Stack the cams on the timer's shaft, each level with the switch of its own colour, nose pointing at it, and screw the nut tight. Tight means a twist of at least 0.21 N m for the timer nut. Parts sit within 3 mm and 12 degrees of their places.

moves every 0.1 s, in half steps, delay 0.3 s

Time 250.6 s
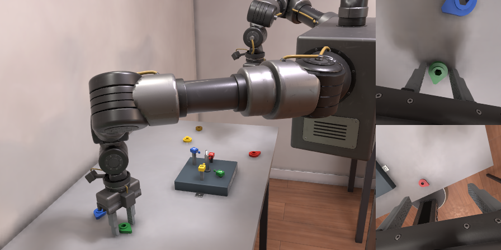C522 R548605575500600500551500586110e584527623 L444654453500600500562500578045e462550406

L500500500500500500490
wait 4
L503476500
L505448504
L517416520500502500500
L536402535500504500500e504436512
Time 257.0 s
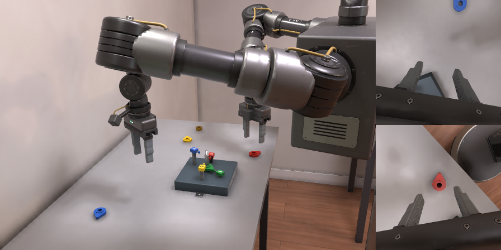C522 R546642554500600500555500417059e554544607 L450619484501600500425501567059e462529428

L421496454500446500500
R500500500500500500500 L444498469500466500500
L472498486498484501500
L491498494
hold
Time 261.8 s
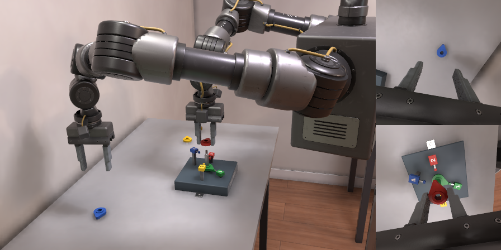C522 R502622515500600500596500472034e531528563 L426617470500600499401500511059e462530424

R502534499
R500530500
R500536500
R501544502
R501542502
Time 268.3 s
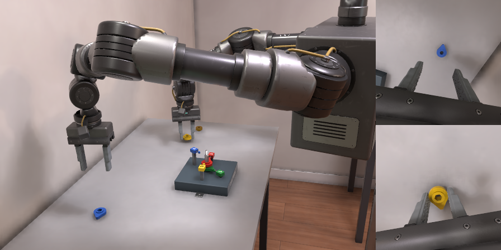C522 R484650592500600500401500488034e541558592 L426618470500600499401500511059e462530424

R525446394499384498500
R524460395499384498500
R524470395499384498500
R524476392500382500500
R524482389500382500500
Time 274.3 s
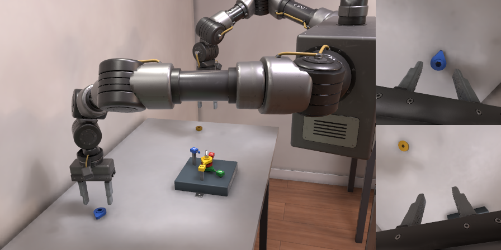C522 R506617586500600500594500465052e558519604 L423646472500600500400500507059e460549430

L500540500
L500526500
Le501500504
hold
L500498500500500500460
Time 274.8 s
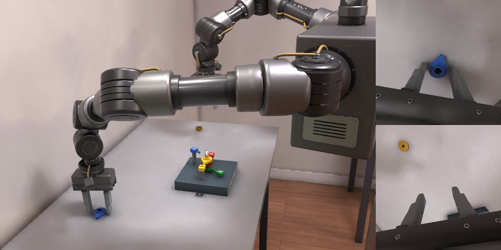C522 R505617586500600500594500465052e558519603 L423654472501600500400501507046e460554432

L500498500500500500460
L500500500500500500460
hold
hold
L502498499500500500460
L502500499500500500490
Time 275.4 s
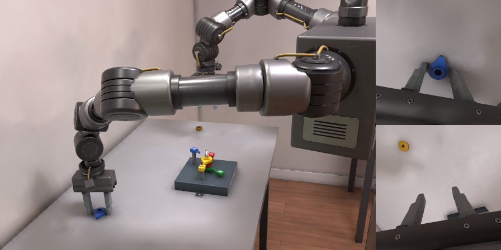C522 R505617586500600500594500465052e558520603 L423654472500600500400500507046e460554433

L500500500500500500490
L500500500500500500490
hold
hold
hold
hold
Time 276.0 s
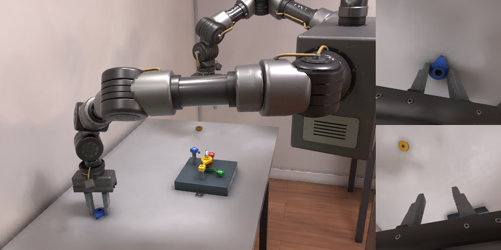C522 R505617586500600500594500465052e558520603 L423654472500600500400500507034e460554433

L501474502500506500500
L506444505500514500500
L526414515500536500500
L552400526500558500500
L580404540500578500500
L598422551499590498500e511426504
L612442559499600498500e512434523
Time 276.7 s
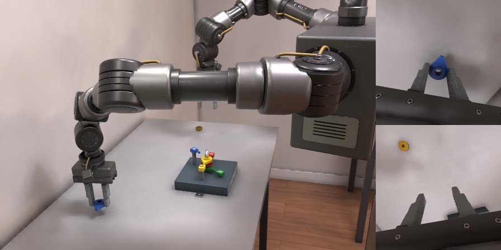C522 R505618586500600500594500465052e558520603 L425645473500600500402500517034e460547431

L618456564499606498500e513446538
L622470566499608498500e514456545
L625476566499610498500e516462558
L624482565499608498500e520466570
L625486566502608499500e524470579
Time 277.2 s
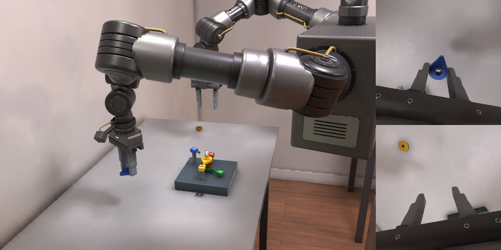C522 R505617586500600500594500465052e558519603 L448627485499600500441500581034e462530432

L624492565500600497500
L624494565499594498500
L616498561500580500500
L604500555500566500500
L578500541502544499500
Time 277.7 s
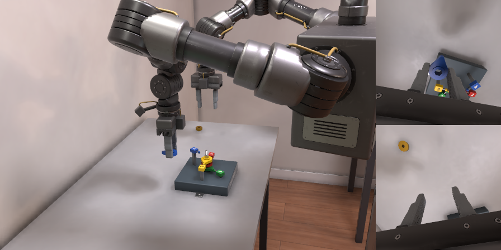C522 R505617586500600500594500465052e558519603 L478623502500600500529500596034e467522450

L556500528500526497500e526494545
L527500512502512499500e513496520
L511500504500504500500e507496510
hold
hold
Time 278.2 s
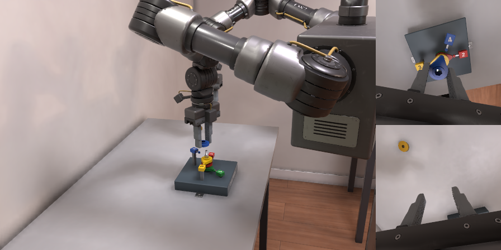C522 R506618586500600500594500465052e558519603 L501623514500600500571500570034e475520468

hold
L498516501
L498532501
L500540500
L500536500
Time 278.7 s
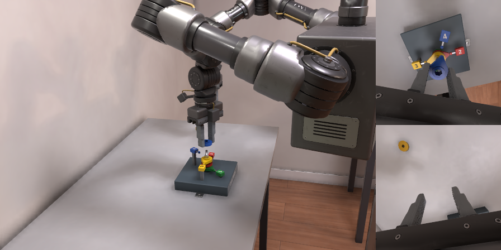C522 R505617586500600500594500465052e558520603 L502623515500600500572500569034e476520470

L499530498
L499524498
L500520500
L500516500
L500510500
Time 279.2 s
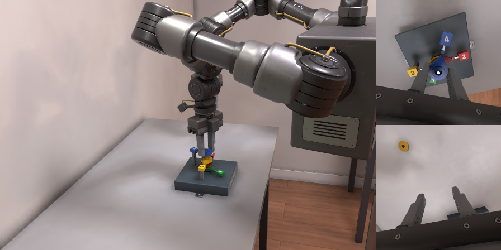C522 R505617586500600500594500465052e558520603 L502631515500600500572500569034e475526472

hold
hold
L500502500500500500510
L500502500500500500509
hold
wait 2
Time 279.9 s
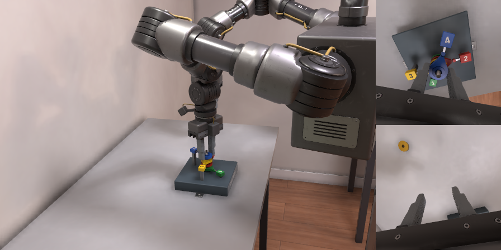C522 R506617586500600500594500465052e558520603 L502634515500600500572500569034e474529473

hold
R497504512 L502484499
R489512536 L500458500
R482524566e500536517 L484438482500500500517
R474538592e498560524 L457434452
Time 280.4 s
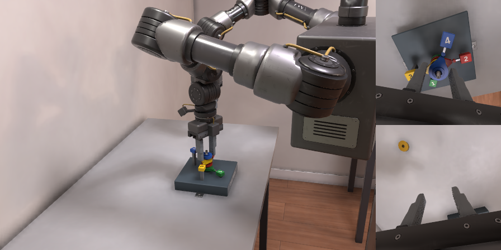C522 R505617586500600500594500465052e558520603 L502634515500600500572500569043e474529473

R472554606 L431448422500500500533
R470566607e482578506 L414470405e463472378
R472578596e476582498 L404486392499500498530e467484370
R478584571 L404492392e474492369
R486578548 L407490392500500500518e483498370
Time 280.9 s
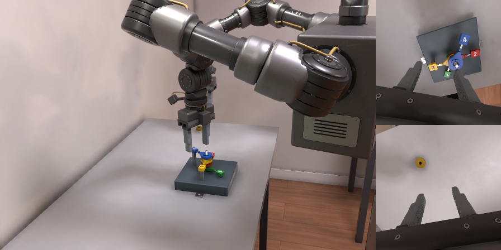C522 R499628609501600500594499465052e556533607 L490620501499600500572500569076e470518453

R494562525 L408492394e485518366
R497538510 L409492396500500500504e491526374
R498518501 L416494401
L430494420
L450494440
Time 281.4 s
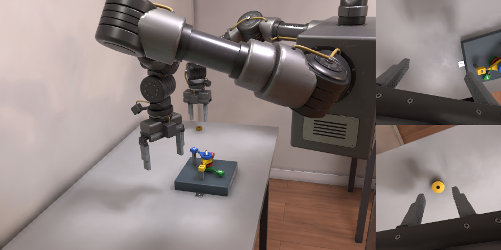C522 R496644620501600500594499465052e551547604 L469619478500600501572500569110e466518427

L469496466e503510468
L486498485e501508484
hold
hold
hold
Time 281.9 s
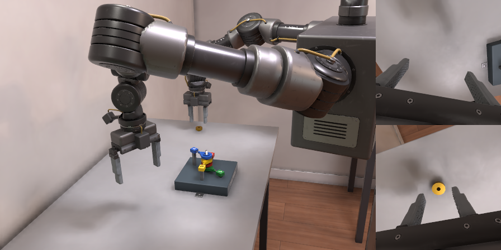C522 R496645620500600500594500465052e551549604 L456617462500600500572499569110e466522407

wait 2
R500520500500500500493
R500538500500500500487
R502548499
R500540500
R501526502
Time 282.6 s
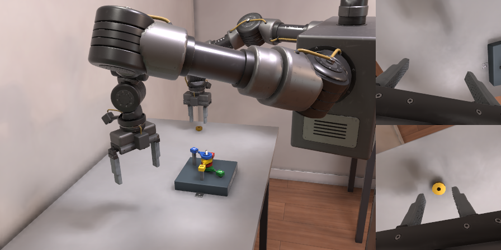C522 R496646620500600500594500465052e551549604 L456617461500600500572500569110e466523407

hold
hold
R500498500500500500461
hold
hold
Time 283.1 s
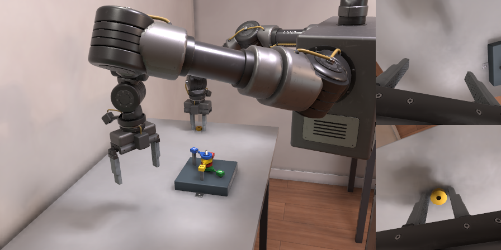C522 R496655620500600500594500465039e549556603 L456618462500600500572500569110e466523407

hold
hold
hold
R500474497500498500500
R501444492500492500500
R502414469498482501500
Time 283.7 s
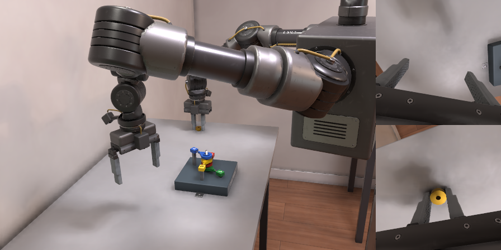C522 R496654620500600500594500465029e549556602 L456618462500600500572500569110e466523407

R505402436500472500500
R505408404500464500500
R508426384500458500500
R506446371499452498500
R506458365499450498500
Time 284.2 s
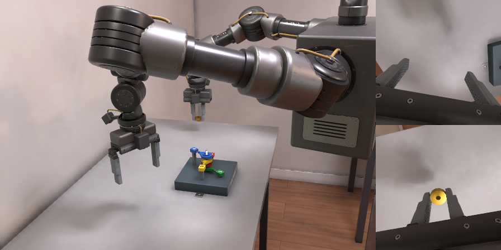C522 R497636609499600501598501482029e553539605 L456617462500600500572500569110e466523407

R506468361499448498500
R507474360499446498500
R509482358499444498500
R507484360499446498500
R507490360500448500500
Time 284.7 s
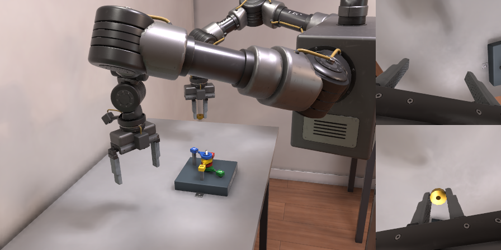C522 R498626580499600500598500519029e551529600 L456618462500600500572500569110e466523407

R506490361500450500500
R507494360500452500500
R507496362499456498500
R507498372499462498500
R506498385497468500500
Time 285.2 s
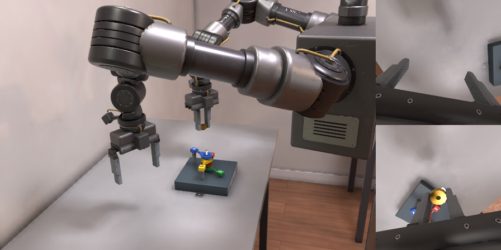C522 R500623545500600501579500561029e541524584 L456618462500600500572500569110e466523407

R506498411498478501500
R504500439498488501500
R502500469
hold
R500500500500500500500
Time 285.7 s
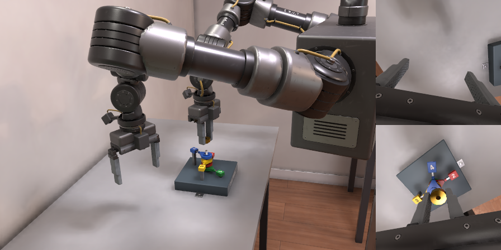C522 R502622517500600500560500580029e533523563 L456618461500600500572500569110e466523407

hold
hold
R500512500500492500500
R500526500500486500500
R501530502
R500522500
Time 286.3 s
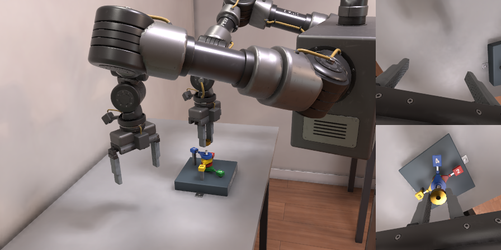C522 R502623514500600500559500581029e532524560 L456618462500600500572500569110e466523407

R500512500
hold
hold
hold
R500502500
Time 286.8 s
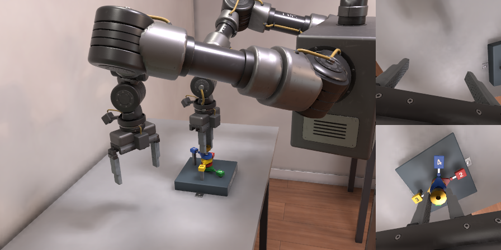C522 R502628515500600500554500584029e531527560 L456618462500600500572500569110e466523407

R500506500
R500508500
R500506500500504500500
R500504500500530500500
R500504500500564500500
R500504500500596500500
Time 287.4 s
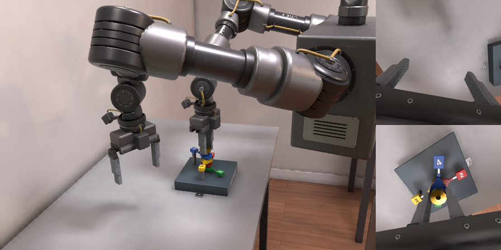C522 R502629515500600500554500584029e530528560 L456618462500600500572500569110e466523407

R500504500500618500500
R500504500500630500500
R500504500500632500500
R500504500500632500500
R500504500500632500500e498512501
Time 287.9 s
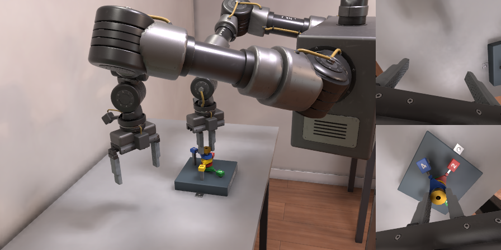C522 R502629514500600500592500540029e530532562 L456618462500600500572500569110e466523407

R500504500500634500500e499506498
R500504500500632500500e500494497
R500504500500632500500
R500504500500632500500e499498496
R500504500500632500500
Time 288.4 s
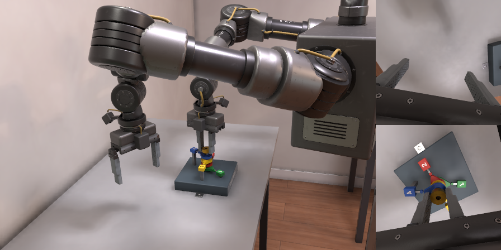C522 R502629515500600500576500435029e530537563 L456618462500600500572500569110e466523407

R500504500500634500500e500494497
R500504500500632500500
R500504500500632500500e500500500
R500504500500632500500e500504503
R500504500500634500500e500498500
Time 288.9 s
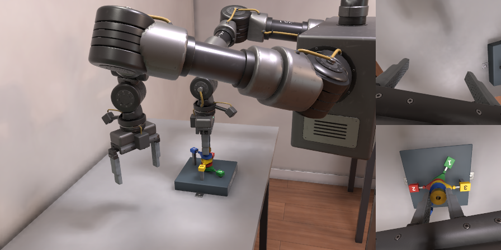C522 R502629515500600500475500403029e530537564 L456618461500600500572500569110e466523407

R500504500500634500500e500500500
R500504500500632500500e500500500
R500504500500632500500e499504498
R500504500500632500500e499504498
R500504500500632500500e499506498
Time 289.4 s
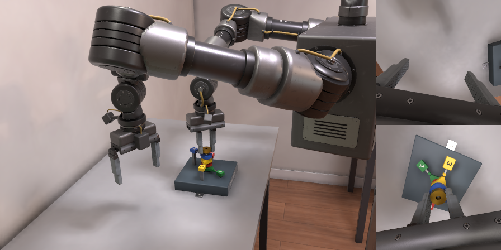C522 R502629515500600500402500481029e530537564 L456618461500600500572500569110e466523407

R500504500500630500500e500508503
R500504500500614500500e500498500
R500504500500592500500
R500504500500556500500
hold
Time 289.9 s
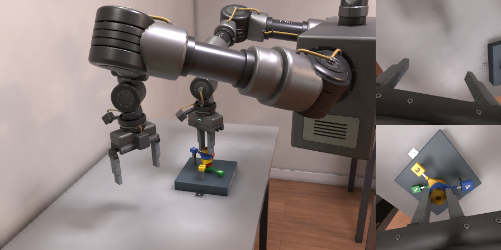C522 R502629515500600500440500580029e530537564 L456618461500600500572500569110e466523407

hold
hold
R500504500500500500510
R500504500500500500508
hold
hold
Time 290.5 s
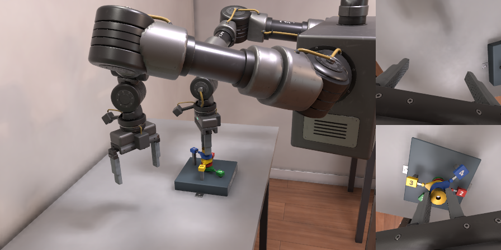C522 R502629515500600500478500598029e529537564 L456617461500600500572500569110e466523407

R500498500500484500500
R502498499500454500500e502482496
R500498500500420500500
R500498500500392500500
R500498500500376500500e503468488
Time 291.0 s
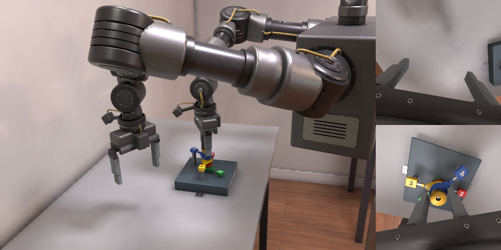C522 R502630515500600500475500597037e529538564 L456618462500600500572500569110e466523407

R503498500500368500500
R501498502500368500500
R500498500500370500500e505466484
R500498500500370500500
R500498500500368500500
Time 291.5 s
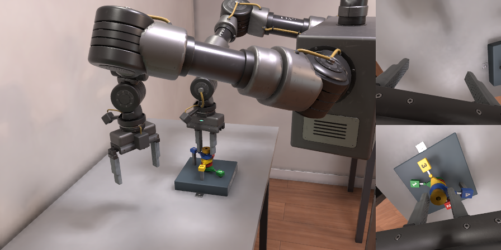C522 R502630515500600500409500541037e530531561 L456618462500600500572500569110e466523407

R500500500500368500500e502486493
R500500500500370500500e500500500
R501500502500370500500
R501500502500368500500e500502503
R500500500500370500500e500502503
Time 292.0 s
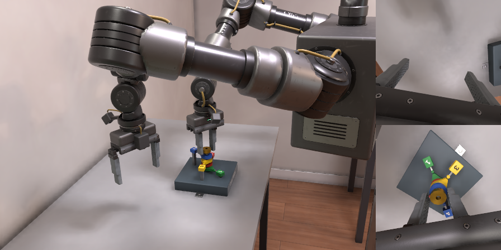C522 R502629514500600500431500428037e531524557 L456617461500600500572500569110e466523407

R500500500500370500500e499506506
R500500500500370500500e500504503
R500500500500368500500
R500500500500368500500e500498497
R500500500500368500500e500500500
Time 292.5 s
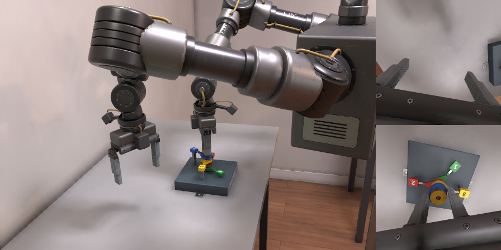C522 R502629515500600500524500403037e531524557 L456618461500600500572500569110e466523407

R502500499499370498500e499506506
R500500500500368500500
R500500500500370500500e500500500
R500498500500370500500
R500500500500380500500
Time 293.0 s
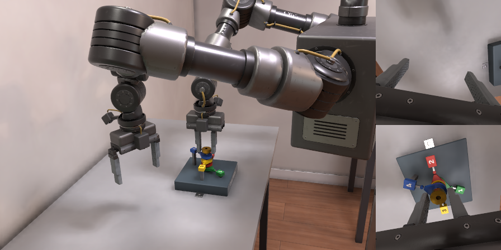C522 R502629514500600500598500480037e531524557 L456617461500600500572500569110e466523407

R501500502500398500500
R503500500500428500463
R500498500500464500500
hold
hold
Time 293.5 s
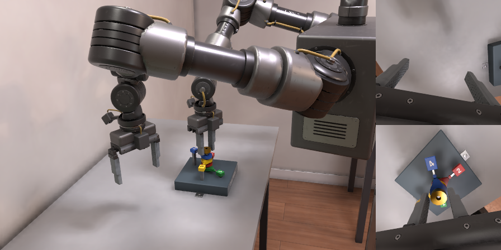C522 R502630514500600500566500575037e531521555 L456618462500600500572500569110e466523407

R500500500500518500500
R500500500500548500500
R500500500500582500500
R500500500500608500500
R500500500500624500500
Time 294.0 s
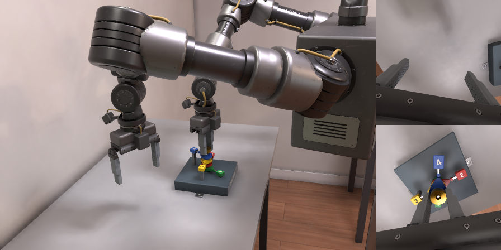C522 R502629514500600500560500580029e532521555 L456618462500600500572500569110e466523407

R500500500500630500500
R501500502500632500500
R501500502500630500500
R501500502500632500500
R501500502500630500500
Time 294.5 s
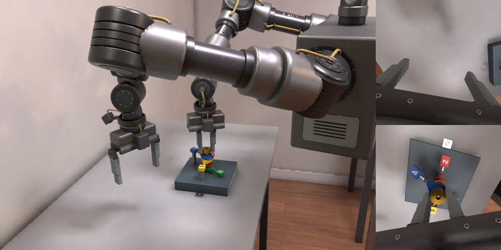C522 R502630514500600500600500507029e530527559 L456618462500600500572500569110e466523407

R501500502500630500500
R501500502500630500500e498524507
R501500502500632500500e500506503
R501500502500630500500
R500500500500632500500e500498500
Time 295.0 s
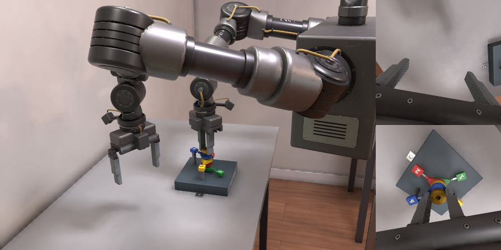C522 R502630514500600500550500413029e530535563 L456618461500600500572500569110e466523407

R502500499500632500500
R502500499500630500500e500492497
R502500499500630500500
R502500499500632500500e502490499
R500500500500632500500
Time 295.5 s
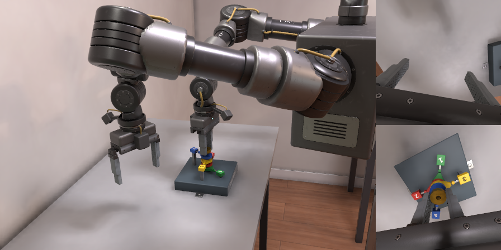C522 R502630515500600500443500418029e529537564 L456618462500600500572500569110e466523407

R500500500500630500500e500494497
R500500500500630500500e500500500
R500500500500632500500e499498496
R500500500500632500500e500502500
R500500500500622500500
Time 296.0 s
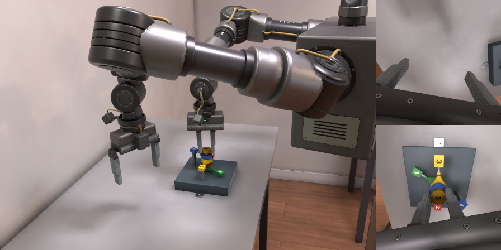C522 R502630515500600500401500515029e530537564 L456618462500600500572500569110e466523407

R500500500500602500500e500506503
R500500500500572500500e500492497
R500500500500536500500
hold
hold
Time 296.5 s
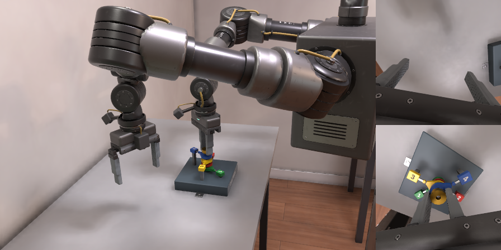C522 R502630515500600500463500593029e529538564 L456618462500600500572500569110e466523407

hold
R500500500500500500510
R500500500500500500508
hold
hold
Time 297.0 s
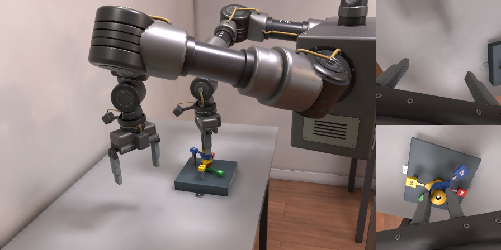C522 R502630515500600500479500598029e530537564 L456618462500600500572500569110e466523407

R500500500500494500500
R500500500500468500500
R500498500500438500500
R500498500500404500500e503472490
R500500500500382500500
